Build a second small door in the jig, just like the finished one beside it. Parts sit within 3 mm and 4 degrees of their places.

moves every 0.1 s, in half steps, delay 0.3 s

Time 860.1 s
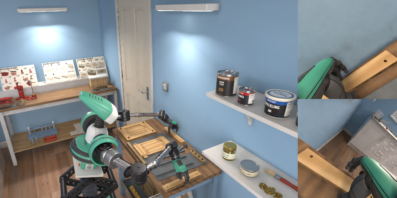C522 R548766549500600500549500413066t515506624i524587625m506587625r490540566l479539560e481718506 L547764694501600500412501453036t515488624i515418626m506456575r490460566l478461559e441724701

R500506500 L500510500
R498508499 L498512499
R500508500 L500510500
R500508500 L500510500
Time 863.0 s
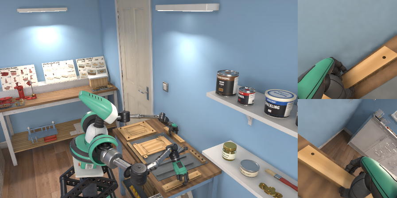C522 R549770550500600500549500413036t515520624i524571625m507571625r490540563l479539557e481719506 L547770694501600501412502453020t515476624i515426625m506456570r490460562l479460556e441726700

R500488500 L497488497
R500482500r500501497l500501498 L495480496m500500497r500499498l500499498
R498478501 L495476496
R498474501 L493476496
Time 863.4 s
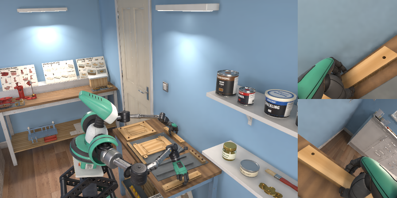C522 R549769550500600500549500413036t515520624i524571625m506571625r490540560l479540554e481719506 L547769694501600501412502453020t515476624i515426625m506456566r490460559l479460553e441726700

R498474501r500501499l500501499 L491478495m500499499r499499499l500499499
R498476501 L489478495
R497476503 L489478495
R497478503r500501499l500500499 L490480493r500499499
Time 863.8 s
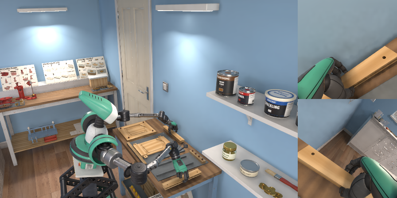C522 R549765550500600500549500413036t515520624i524571625m506571625r490541557l479541552e481718506 L546765693502600501412502453020t515476624i515426625m506456563r490459557l479459552e440724701

R497480503 L489480495
R499484504 L491484495
R499488504 L494490498
L498494499
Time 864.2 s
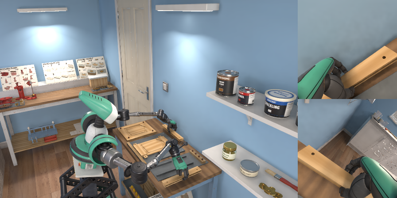C522 R548760550500600500549500413036t515520624i524571625m506571625r490542556l478542551e482717506 L544761692502600501412502453020t515476624i515426625m506455563r490458556l478458551e439723703

R498496499
hold
hold
R499498502500498500500 L497498497
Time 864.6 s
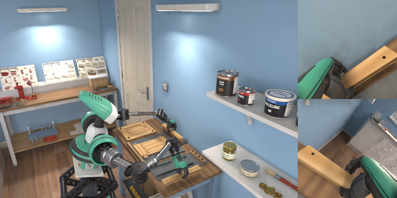C522 R548759551500600500549500413036t515520624i524571625m506571625r490543556l478541551e482717507 L543759691501600501412502453020t515476624i515426625m506455563r490458556l478458551e438723704

R499496502500496500500 L495498496502498501500
R496496505500492500500 L492496498502496501500
R496496505500490500500 L490494497501494498500
R496496507500488500500 L487496496501494498500
R495494509499486502500 L483498495502494501500
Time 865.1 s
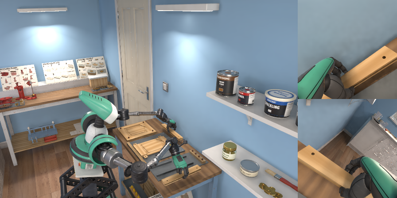C522 R548759551500600500550500413036t515520624i524571625m506571625r490543556l478541551e482717507 L543759691501600501412502453020t515476624i515426625m506455563r490458556l478458551e438723704

R495494511499482502500 L481496495502492501500
R495492511502480501500 L479494492502490499500e493494509
R492492512502478501500 L477494492501488498500
R491490516500474500500 L476492491501486498500
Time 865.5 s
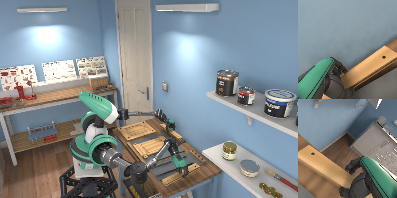C522 R547758553499600500558500418036t515520624i524571625m506571625r490543556l478541551e481716506 L540759690502600502414503449020t515476624i515426625m506455563r490458556l478458551e437723705

R493490517499472502500 L472492490502486501500
R493490519501470502500 L470492487502486501500
R493490519502470501500 L470494489502484499500
R490492520502468501500 L470496489502484499500
